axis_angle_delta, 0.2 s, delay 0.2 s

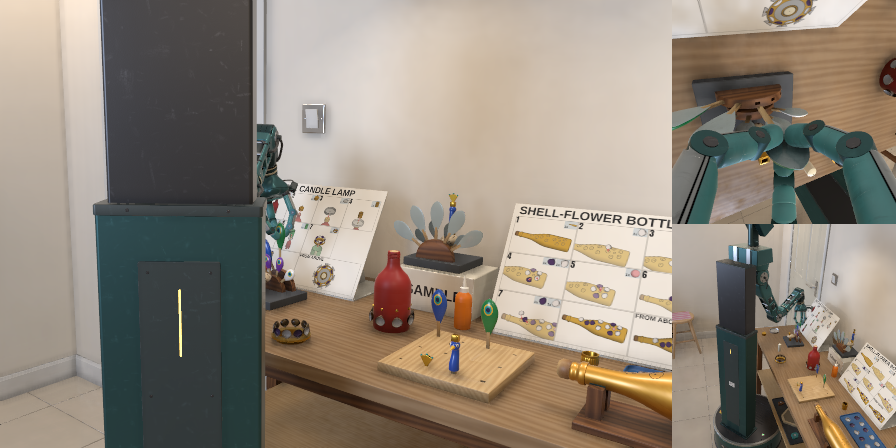R 466 -124 162, -29 -26 -92, -90 -24 35, 6, tips 0 -10 150, 9 5 150, -12 7 152. Base. Camera -1009 -168 424, 99 -6 -16, -6 -100 2

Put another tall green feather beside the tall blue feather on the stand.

position: 0.1 -0.1 -1.1; rotation: 0.49 -0.87 0.04 0.5; gripper: 0.0; thumb: -0.2 0.6 -0.3; index: -1.1 0.3 -0.4; middle: 2.2 -1.5 -1.7
base: 0.0 0.0 0.0
